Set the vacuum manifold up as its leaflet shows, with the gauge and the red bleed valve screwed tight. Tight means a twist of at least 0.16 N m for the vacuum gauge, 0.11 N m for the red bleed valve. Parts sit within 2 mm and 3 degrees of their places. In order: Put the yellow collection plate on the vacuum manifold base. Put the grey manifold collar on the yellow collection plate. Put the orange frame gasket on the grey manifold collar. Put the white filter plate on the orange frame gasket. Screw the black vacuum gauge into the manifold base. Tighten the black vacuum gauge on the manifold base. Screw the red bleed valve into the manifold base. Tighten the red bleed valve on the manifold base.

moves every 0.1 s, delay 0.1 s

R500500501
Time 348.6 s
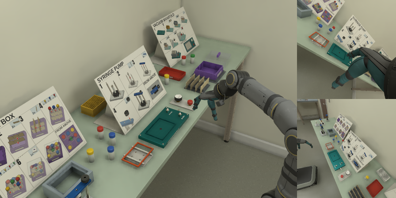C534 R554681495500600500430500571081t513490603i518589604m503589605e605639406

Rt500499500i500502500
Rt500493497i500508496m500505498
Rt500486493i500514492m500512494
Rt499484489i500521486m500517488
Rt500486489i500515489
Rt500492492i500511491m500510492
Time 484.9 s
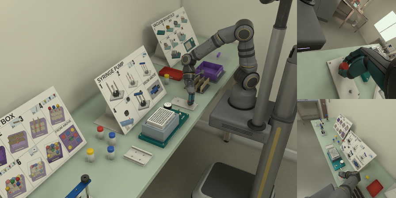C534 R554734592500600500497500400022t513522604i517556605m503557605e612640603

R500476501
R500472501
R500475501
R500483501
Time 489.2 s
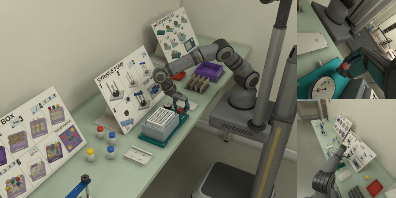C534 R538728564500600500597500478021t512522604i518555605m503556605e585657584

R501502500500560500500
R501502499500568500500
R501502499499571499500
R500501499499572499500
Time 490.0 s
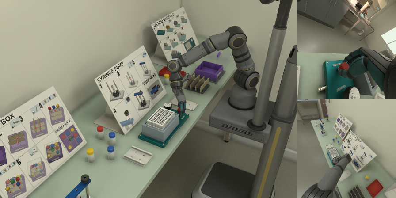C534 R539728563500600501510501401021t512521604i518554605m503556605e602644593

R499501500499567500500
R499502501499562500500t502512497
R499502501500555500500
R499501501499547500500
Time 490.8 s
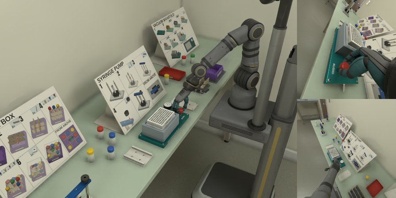C534 R538728562501600500412501453021t513523604i518555605m503557605e621639602

R499501501500535500500
R499501501500537501500
R498501502500541501500
R498501502500550501500
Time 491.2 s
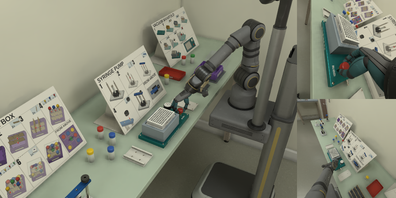C534 R538728562502600500401501486021t513523604i518555605m503557605e622639600

R498501502500559501500
R498501502501567501500
R498501502501570501500
R499501502501571501500
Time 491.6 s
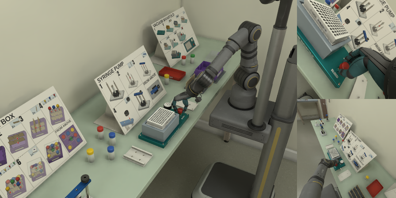C534 R538728562501600499409501541021t513523604i518555605m503557605e615640596

R499501503501572501500e455520469
R500501503501572500500
R500501503501572500500
R501501503501571500500t500511497
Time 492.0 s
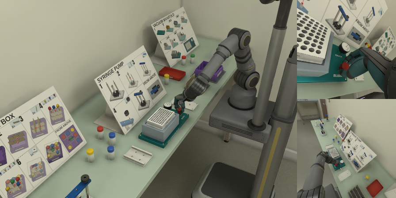C534 R537728563500600499462501592021t513522604i518555605m503556605e602645587

R501501502501566500500
R501500502500548499500
R501500501500528499500
hold
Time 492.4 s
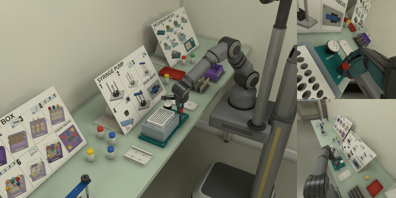C534 R537728563499600500530500595021t513522604i518555605m503556605e591653581

hold
hold
hold
R501498500t500508498i499495499m501496499
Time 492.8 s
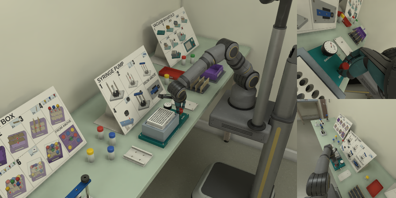C534 R537728563500600500540500592021t513522604i518555605m503556605e589654581

R501497500t500502500i500499500m500499500
Rt500499500i500501500m500501500
R501498501500497500500t500499500i500501500m500501500
R501499500500480500500t500498500i500501500m500502500
R500499500500459500500t500497500i500502500m500502500
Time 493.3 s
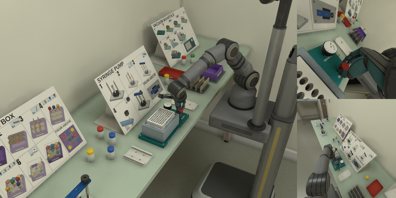C534 R537728563500600500540500592024t513521604i518557605m503558606e590654581

R500499499500442500500t500493500i500507500m500506500
R500499500500433500500t500493500i500510500m500507500
R501499500500430500500i500507500
R501499500500429500500t500497500
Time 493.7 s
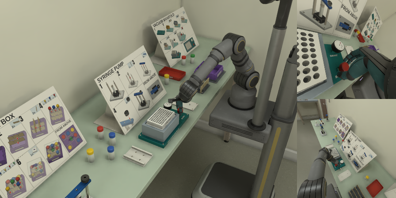C534 R537728563500600500482500598038t513514604i518565606m503565606e597649584

R502499499500429500500
R502499499500429500500
R502500499500429500500
R502500501500431500500
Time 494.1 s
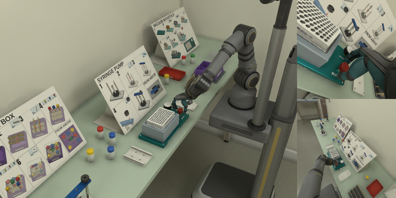C534 R537728562500600500425500567042t513512604i518566606m503566606e610642592

R502500501499439500500
R502499501499447501500
R501498501499455501500
R500498502499459501500
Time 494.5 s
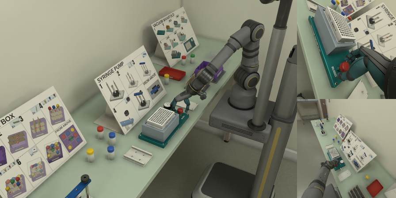C534 R539728562501600500400501498042t513512604i518566606m503566606e621639599

R499498502499463501500
R499499502499465501500
R499499502500467501500
R499499502500466501500
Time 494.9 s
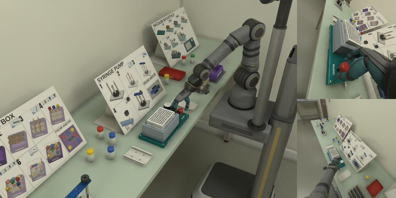C534 R539728562501600500409501460042t513512604i518566606m503566606e622639601

R500499501500461500500
R500498501499455500500
R500498500499447501500
R499498501498440501500
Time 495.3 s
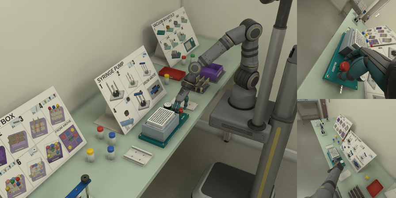C534 R539728563502600501432502426042t513512604i518566606m503566606e619639601

R499498501498434501500e456512475
R499499502498431500500
R500499502499429500500
R500500503500429500500
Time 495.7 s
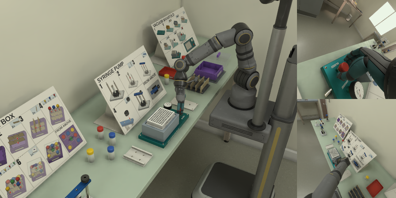C534 R539727563500600501494501400042t513512604i518566606m503566606e607642595

R500500503500429499500
R500500503500429499500
R499500503500429499500e463529480
R499500503500429499500
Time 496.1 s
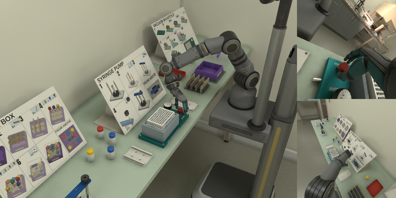C534 R539727563499600501564501424042t513512604i518566606m503566606e593649588

R499500502500439499500
R500500502500459499500
hold
hold
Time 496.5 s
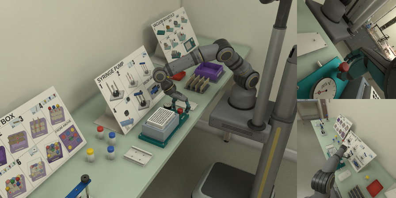C534 R538728564500600500597500474042t513512604i518566606m503566606e585657583

hold
hold
hold
Rt500506500i500495500m500494500
hold
